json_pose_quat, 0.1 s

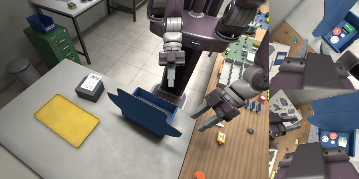R 485 56 279, 71 36 -60, 29 -93 -22, 0. L 561 196 232, 52 -38 -76, -78 -58 -24, 45. Base. Camera 857 102 710, -52 -29 -80, -49 87 0
{"right": {"position": [0.485, 0.056, 0.279], "rotation": [0.165, -0.891, -0.083, -0.415], "gripper": 0.000}, "left": {"position": [0.561, 0.196, 0.232], "rotation": [0.044, 0.821, -0.456, 0.341], "gripper": 0.045}, "base": [0.000, 0.000, 0.000]}

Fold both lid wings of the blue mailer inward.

{"right": {"position": [0.509, 0.041, 0.297], "rotation": [0.125, -0.878, -0.087, -0.453]}, "left": {"position": [0.576, 0.189, 0.229], "rotation": [0.085, 0.800, -0.510, 0.303]}}
